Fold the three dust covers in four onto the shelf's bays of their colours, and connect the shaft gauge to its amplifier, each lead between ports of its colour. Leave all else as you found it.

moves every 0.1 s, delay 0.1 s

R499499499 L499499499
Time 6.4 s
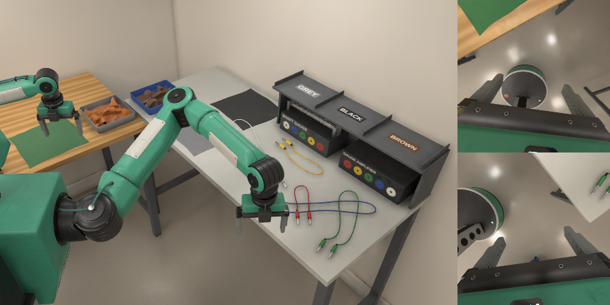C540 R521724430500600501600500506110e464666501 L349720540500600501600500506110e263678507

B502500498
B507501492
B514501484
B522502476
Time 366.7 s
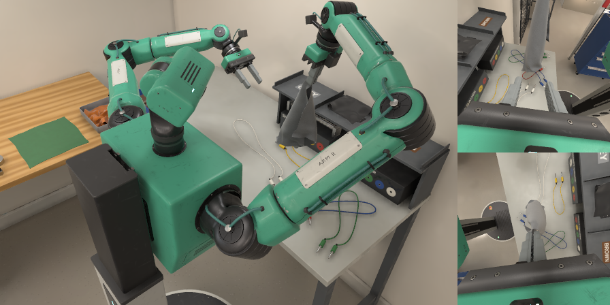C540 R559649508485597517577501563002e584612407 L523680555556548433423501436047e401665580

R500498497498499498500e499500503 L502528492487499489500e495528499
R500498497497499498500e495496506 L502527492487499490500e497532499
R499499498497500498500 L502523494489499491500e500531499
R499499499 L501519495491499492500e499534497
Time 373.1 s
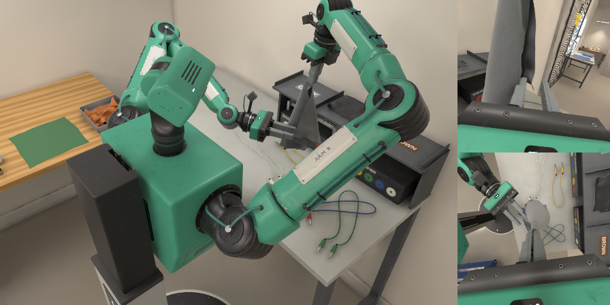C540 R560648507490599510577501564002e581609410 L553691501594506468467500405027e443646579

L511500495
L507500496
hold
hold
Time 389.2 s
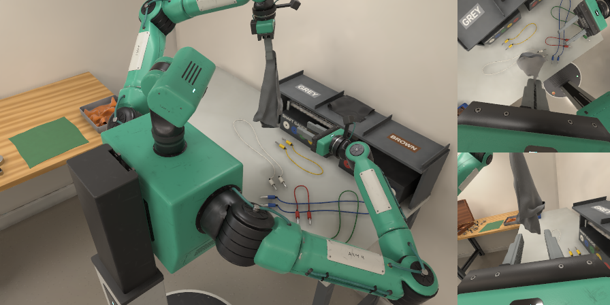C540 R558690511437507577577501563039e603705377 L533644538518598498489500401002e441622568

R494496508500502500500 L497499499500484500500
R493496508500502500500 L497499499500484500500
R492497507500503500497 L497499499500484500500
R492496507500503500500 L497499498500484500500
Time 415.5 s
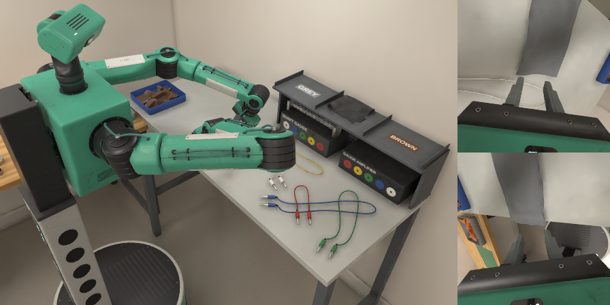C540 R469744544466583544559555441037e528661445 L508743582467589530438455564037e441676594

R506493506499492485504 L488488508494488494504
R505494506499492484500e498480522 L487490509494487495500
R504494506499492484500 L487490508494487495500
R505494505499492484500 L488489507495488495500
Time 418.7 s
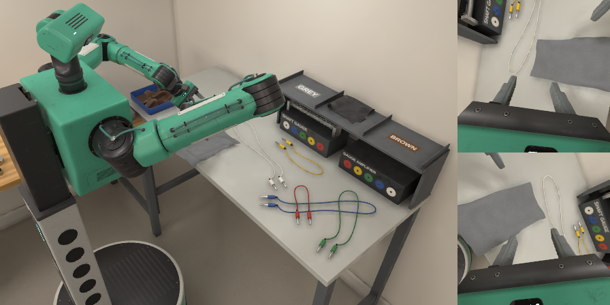C540 R485734561535574558576442528063e522641477 L472733595567574506438561450063e364687650

R502502502505489487503e509528493 L490506491510500488500
R501502502504490487500e510530491 L490505491510500488500
R501501502504491488500e509529490 L490504491509500489503
R500500501503492491500e506523490 L492503493507500491500
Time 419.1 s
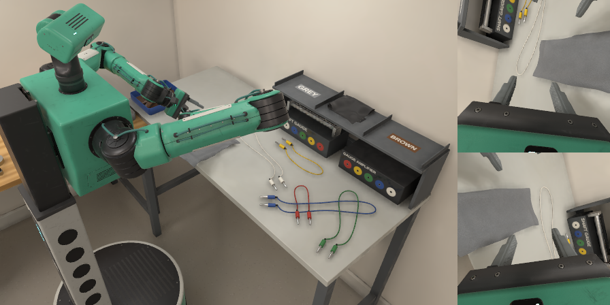C540 R485734562538563567559427535066e526651474 L468735592579559516450577459063e361695649

R500500500502495494500 L494501495504500494500
R500500500501498497500 L497500497502500497500
R499500500501499499500
hold
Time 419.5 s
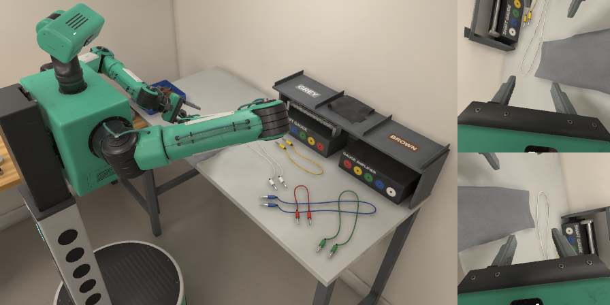C540 R485735563538559571551422536066e527657472 L466736590583552519456582464066e359700648

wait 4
R500499499
L500500498
R500499498
hold
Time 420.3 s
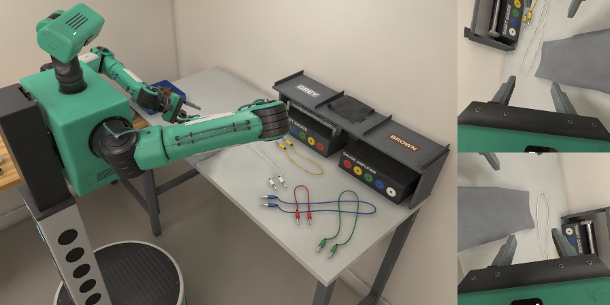C540 R485735562538558572551422536066e527658471 L467736590583552519456582464066e359701648

R500499499
hold
B499500500
B491500500
B477501500
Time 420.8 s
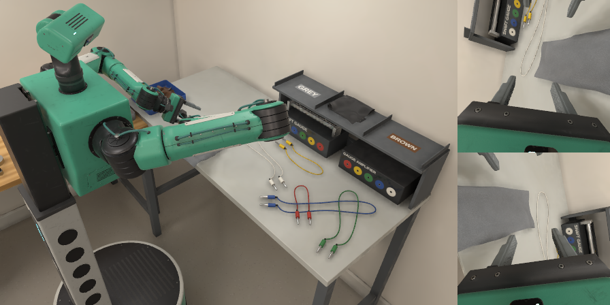C540 R486735562538558572551422536066e527658471 L467736590583552519456582464066e359701648

B462501499
B451501499
B444501499
B445501499
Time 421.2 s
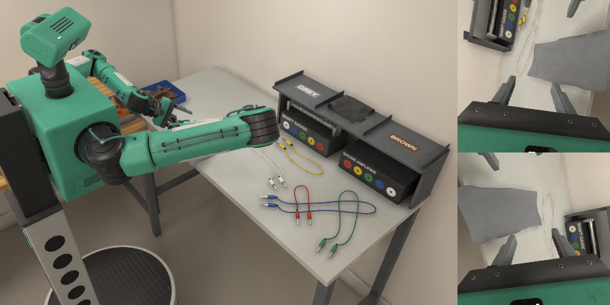C540 R475735553538558572552422536066e516657462 L456736581583552518456582464066e348701639

R501501501 B452501498
B462501499
B478501500
hold
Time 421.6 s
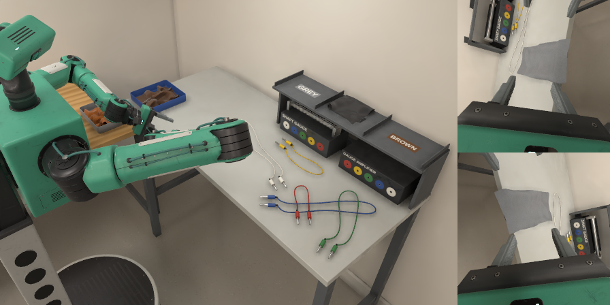C540 R458734540538558572551422535066e500658449 L440736567583552518456582464066e333701627

hold
hold
hold
hold
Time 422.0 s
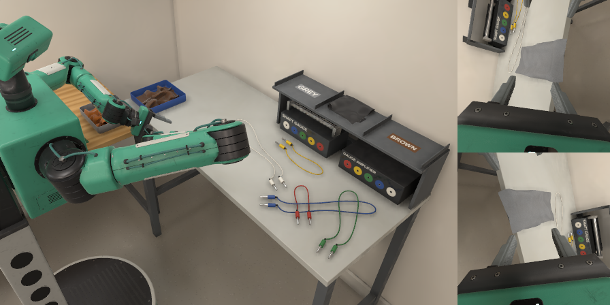C540 R458735540538559571552422536066e499658448 L439737567583553518456582464066e331701626

hold
hold
hold
R499503500501500498500e501510502 L500503499501500498500
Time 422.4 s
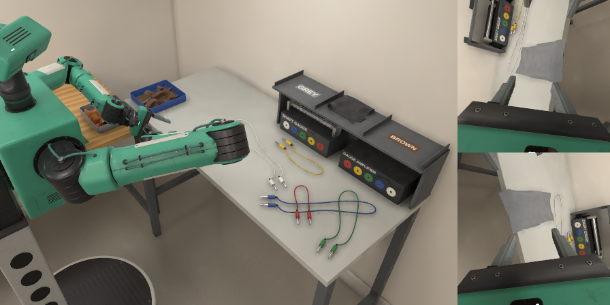C540 R457735539538558572552422536066e499658448 L438736567583552518456582464066e331701626

R498508499503499495500e503522501 L500507498503500496500
R497515500506499492500e504538502 L500514497506499493500
R497521501507499489500e503552502 L501519497508499491500e500515497
R496525501508499487500e500562499 L501524497509499489500e497530489
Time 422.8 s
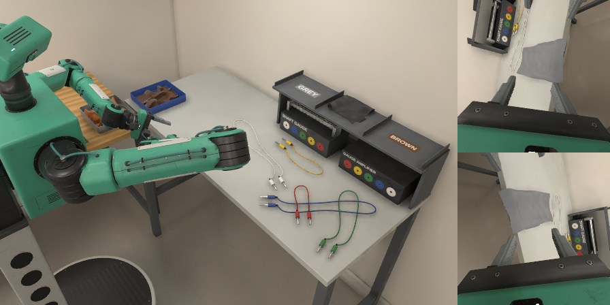C540 R457738539541552575546418532066e499666448 L439740566586547521461586468066e331705624

R496526500510499487500e497559499 L501525497510498488500
R495527500510498486500e493558497 L500527496510498488500
R494525500510498486503e491555493 L501523496510499488500
R494527500509498486500e488552494 L500525496509499489500
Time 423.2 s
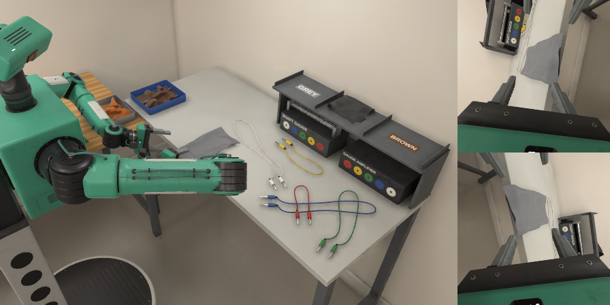C540 R455749541548534581530407521066e498691448 L439750565592529528476595480066e330718619

R495526500509498487500e486548492 L500525495509498488500
R495524500509498487500e486540496 L500524496509498489500
R495522499509499488500e486535497 L500522496509499490500
R495517500507499491500e488527497 L499517497507500492500
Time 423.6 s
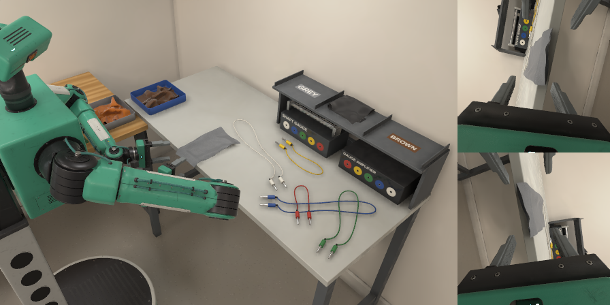C540 R454760541551513585511401508069e493711446 L440761563594510532492599493066e330729613

R497511500504499494500e492518495 L499511497504500494500
R498504500502499497500e496509497 L499504498
R499501499 L499501499
hold
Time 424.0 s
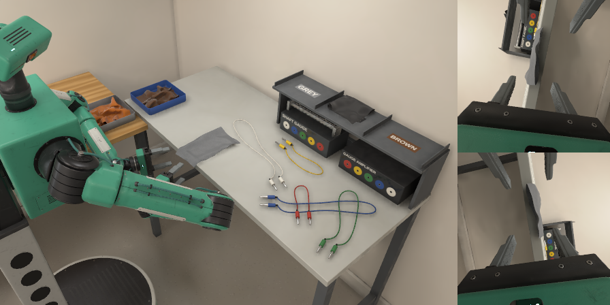C540 R452765541550502586501400501069e489720444 L439767562595499532501600500066e330734609

hold
R501499501500500500497 L501499501
R504499502500500500490 L503498502501500500492
R508498504 L507497503
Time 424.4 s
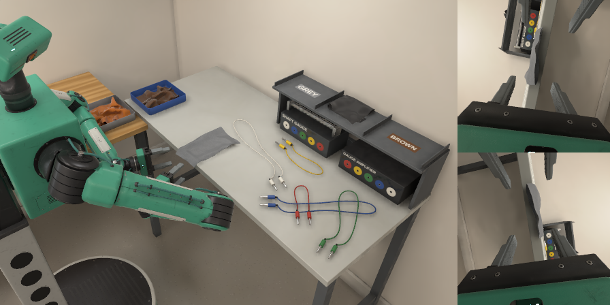C540 R453765542550502586501400501059e489720444 L440767563595499532501600500066e330734610

R510497506500500500493 L510496504500500500488
R512496508 L511495505
R513496508500500500493 L511495506500500500496
R513497508e503492504 L511496506
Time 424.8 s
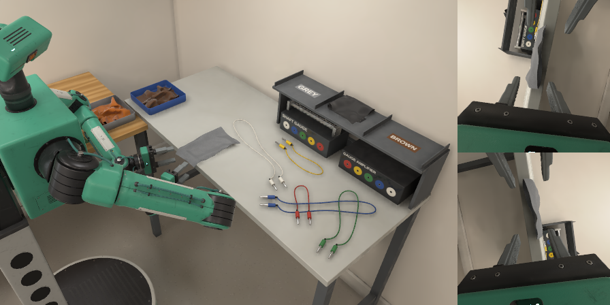C540 R457764545550502586501400501045e490718444 L444765565595499532501600500047e332733610

R511497508500500500497 L510498506
R508497507 L507498505
R505498504 L504499504
hold
